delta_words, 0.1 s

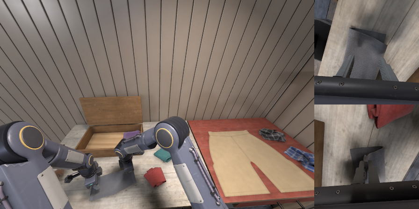R -168 698 315, 0 100 0, 40 0 -92, 7. L -346 717 255, 0 100 0, -40 0 91, 54. Base. Camera 796, 0 56 83, 100 0 0

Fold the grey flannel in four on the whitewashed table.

R up 2 near 1 open 1 L right 10 away 3 B500500500
